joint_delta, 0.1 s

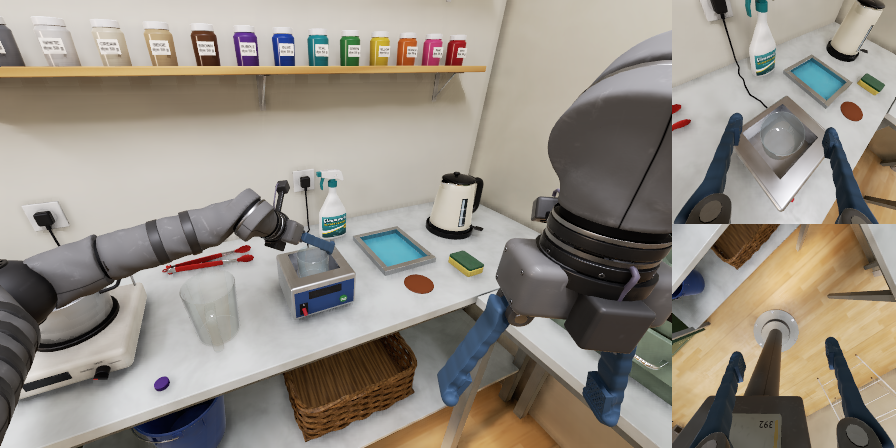R joints 111 33 -74 124 -104 127 -138, 327 -94 313, 0 0 -100, 17 -98 0, 124. L joints 80 57 -77 101 -143 64 -156, 714 296 187, 75 -13 -65, -17 -98 0, 124. Camera 107 27 594, 84 26 -48, 30 -95 0

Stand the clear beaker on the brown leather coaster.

L484478497469492478505500
